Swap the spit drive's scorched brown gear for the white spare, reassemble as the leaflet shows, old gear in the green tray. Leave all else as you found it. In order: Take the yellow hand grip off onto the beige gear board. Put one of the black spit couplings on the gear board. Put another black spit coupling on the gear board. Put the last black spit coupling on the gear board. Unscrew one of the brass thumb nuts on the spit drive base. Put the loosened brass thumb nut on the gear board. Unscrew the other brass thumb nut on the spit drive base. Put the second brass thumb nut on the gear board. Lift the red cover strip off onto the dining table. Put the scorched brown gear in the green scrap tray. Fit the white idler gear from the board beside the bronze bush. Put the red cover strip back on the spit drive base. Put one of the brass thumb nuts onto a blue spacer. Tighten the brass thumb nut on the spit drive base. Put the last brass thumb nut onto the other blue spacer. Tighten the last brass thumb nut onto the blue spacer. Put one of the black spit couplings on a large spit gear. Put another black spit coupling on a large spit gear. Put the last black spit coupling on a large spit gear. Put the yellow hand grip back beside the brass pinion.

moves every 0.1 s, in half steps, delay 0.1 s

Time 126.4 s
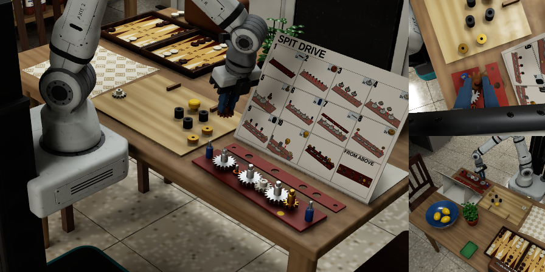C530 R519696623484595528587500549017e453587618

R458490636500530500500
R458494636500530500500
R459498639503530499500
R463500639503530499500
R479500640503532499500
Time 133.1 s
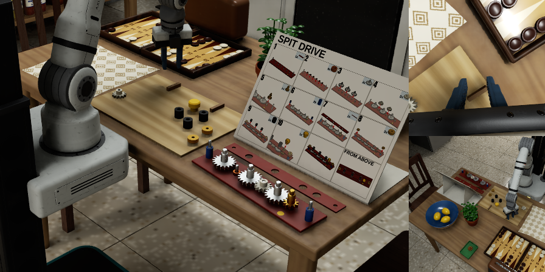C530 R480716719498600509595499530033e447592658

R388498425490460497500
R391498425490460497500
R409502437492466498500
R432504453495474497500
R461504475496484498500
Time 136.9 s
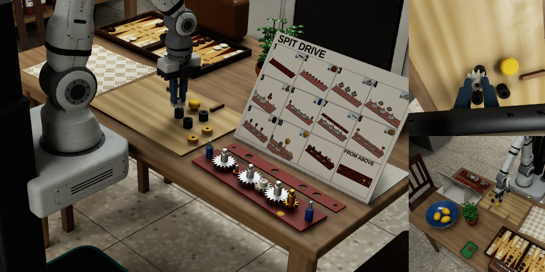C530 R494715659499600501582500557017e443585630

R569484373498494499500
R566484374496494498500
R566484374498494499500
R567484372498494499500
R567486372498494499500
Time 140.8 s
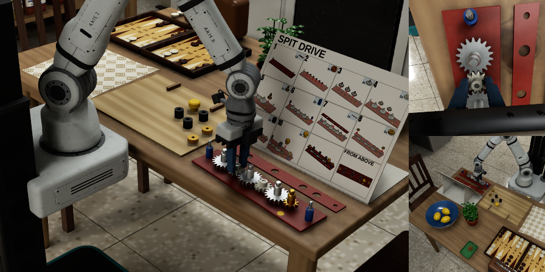C530 R528724596500600500575500566029e470595610

R524444501
R547436504
R579452505
R600482507
R605520507499498502500
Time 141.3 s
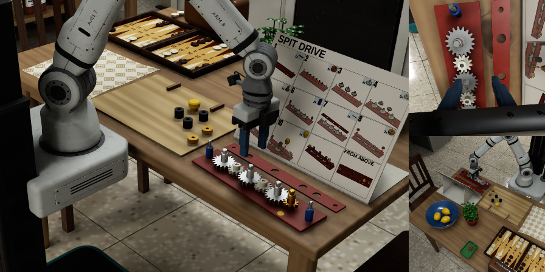C530 R539712597500600500575500566053e468594612

R591546507
R556556505
R526552502
R504532500
hold
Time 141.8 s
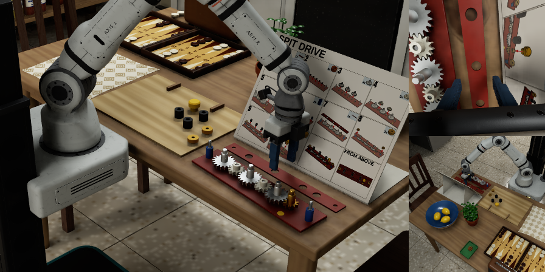C530 R556723598499600500575501567053e486605611

hold
hold
R500516500501500498497
R500532500
R500538500500498500507
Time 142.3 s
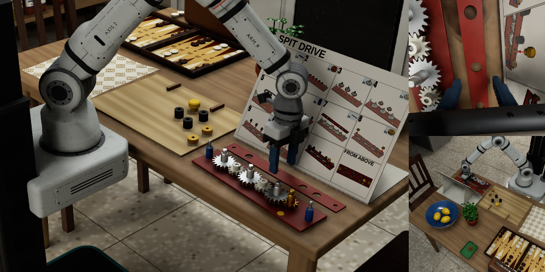C530 R556726598500600500575500567050e488606610

R500528500
R499516502
hold
hold
R500502500500500500477
hold
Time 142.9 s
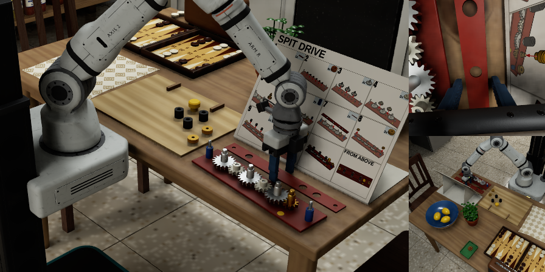C530 R556730598500600500574500567050e490608610

hold
hold
hold
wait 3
R498492499
R498478499
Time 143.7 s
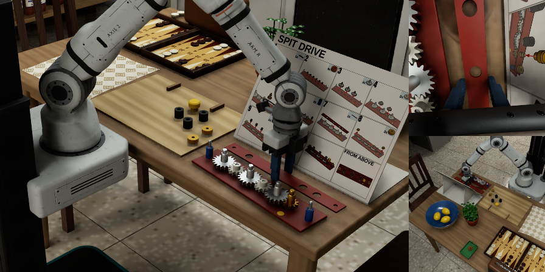C530 R556730598500600500574500567038e489608610

R500446500
R496420495
R477420479500502500500
R453440457
R435464443500502500500
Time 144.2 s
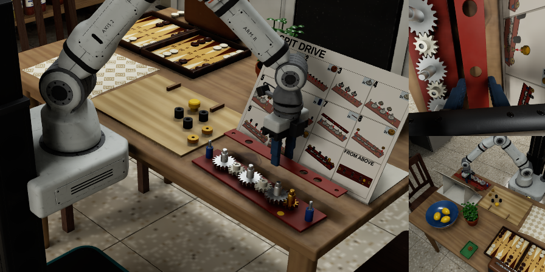C530 R552716595500600500574500567038e479600610

R431480439500504500500
R444496452
R463504467
R483504484
R494500495
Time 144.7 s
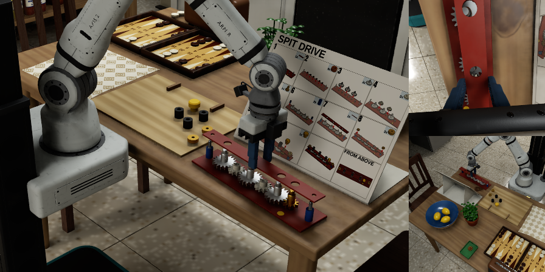C530 R539714583500600500576500565038e471596606

hold
hold
R500502500
R499506502
hold
hold
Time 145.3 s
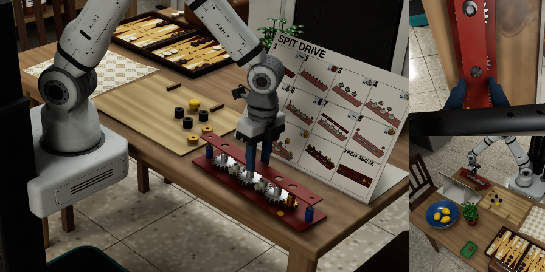C530 R539715583500600500576500565038e472596606

hold
R500506500
R500514500
R498520499
R498518499
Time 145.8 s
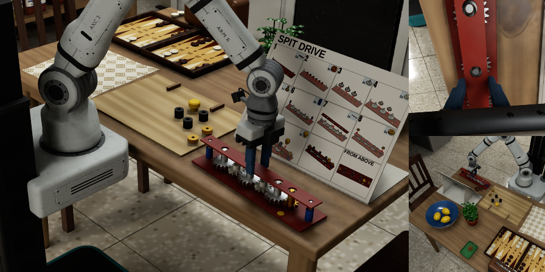C530 R539718583500600500576500565038e473597605

R500518500
R500516500
R500510500
hold
hold
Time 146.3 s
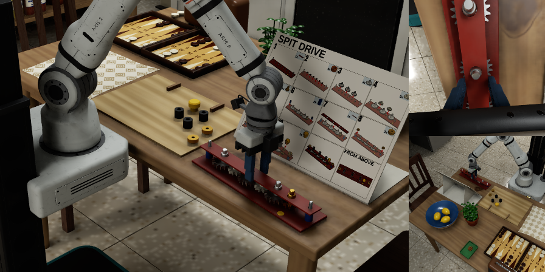C530 R539721583500600500576500565038e475599605

R500502500500500500514
R500502500500500500511
hold
hold
hold
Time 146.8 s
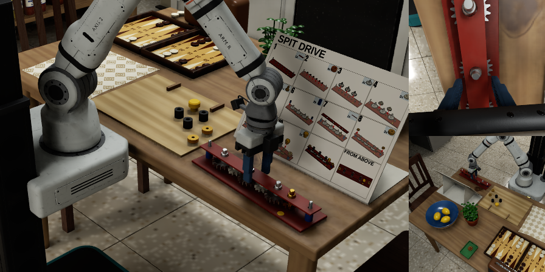C530 R539721583500600500576500565049e475599604

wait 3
R500488500
R495476504500498500495
R478464529500490500500
R456462558500480500500
R439470581500472500500
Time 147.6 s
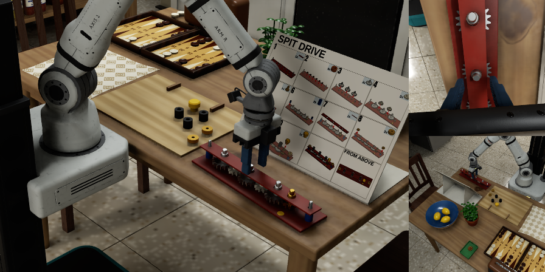C530 R534715589500600500571500570044e469594609

R429484592500468500500
R425494596501466503500
R424498598502464501500
R424500598502464501500
R424502598502466501500
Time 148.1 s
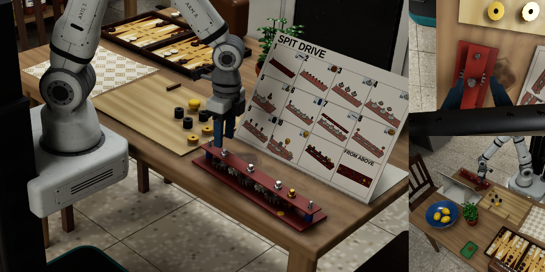C530 R516713613501600500547500588044e453587619

R427512597502466501500
R433522589502468501500
R450534564502478501500
R472536537502488501500
R488526514
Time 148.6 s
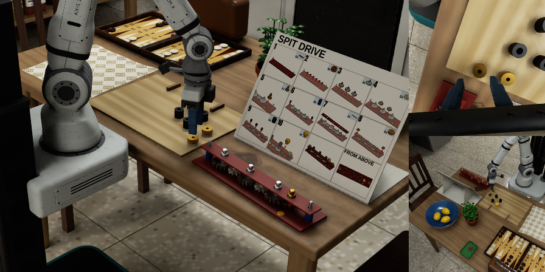C530 R501718631500600500527500596044e446585624

R497510505
R499502502500500500500
R500500500
hold
R500502500500502500497
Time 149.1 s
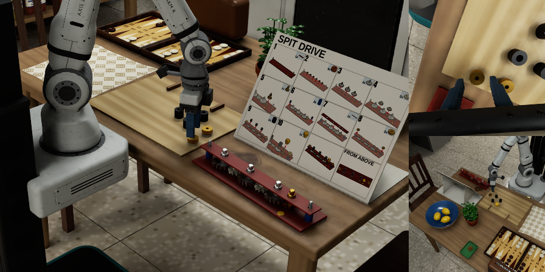C530 R501721632500600500526500597044e449586625

R502516501500518500500
R502530501500534500507
R501534498500528500500
R500528500500512500478
R500516500
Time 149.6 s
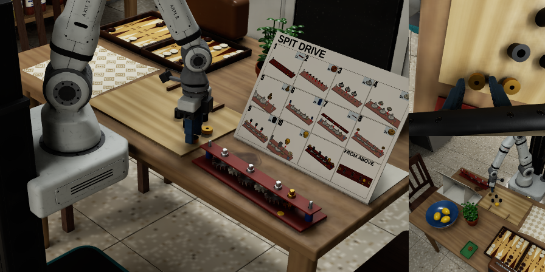C530 R501727632500600500542500591041e455588626

hold
hold
hold
hold
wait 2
R500488500
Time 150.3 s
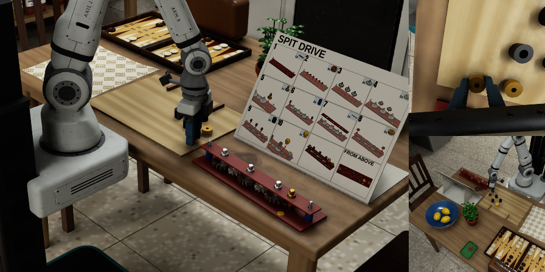C530 R501728632500600500542500591029e456588626

R502472496
R512440486500502500500
R525418470500506500500
R547428441500510500500
R567456415499512502500
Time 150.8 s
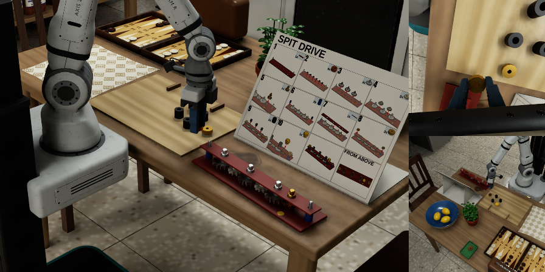C530 R504715628500600500544500590029e447585624

R582480400499514502500
R583486397500514500500
R581488398498516499500
R582490396498516499500
R582490396498516499500
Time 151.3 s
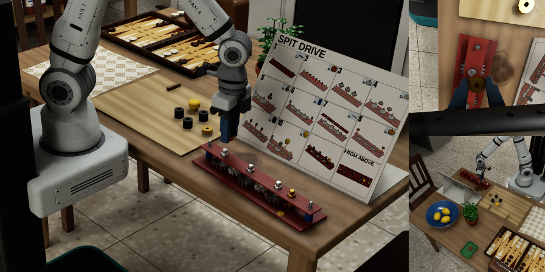C530 R527709601500600501556500583029e459589615

R582490396498514499500
R583490397498514499500
R582490399498516499500
R582490396500516500500
R581490398500516500500
